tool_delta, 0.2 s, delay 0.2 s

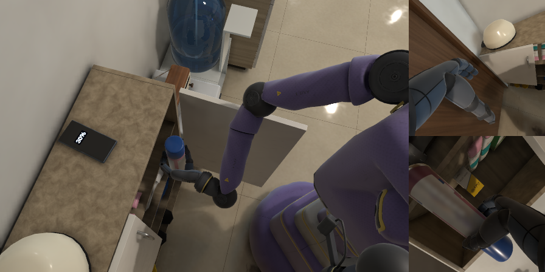R -71 941 327, -33 2 94, -94 1 -33, 48, tips 17 4 107, 26 67 107, 7 67 107. L 135 590 -40, 1 100 0, 87 0 49, 83, tips 17 11 104, 26 -92 107, 7 -92 107. Camera 1841, 2 93 38, 100 -2 0

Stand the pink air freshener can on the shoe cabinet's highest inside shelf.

R498525541500500500485t501532497i500474491m500485496 L500500500
